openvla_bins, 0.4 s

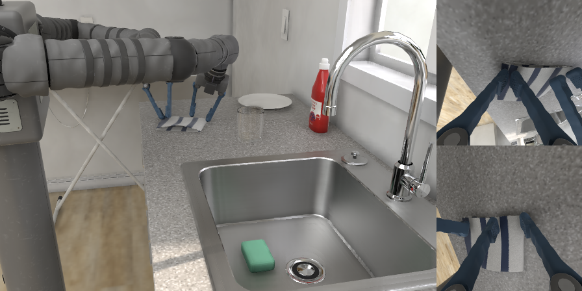R -57 -106 1377, -28 70 65, 95 29 10, 39. L -178 -101 1384, 23 97 0, 97 -23 -12, 3. Camera 1373, 0 -92 -39

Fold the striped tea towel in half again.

128 128 128 128 128 128 81 125 123 126 128 128 128 14
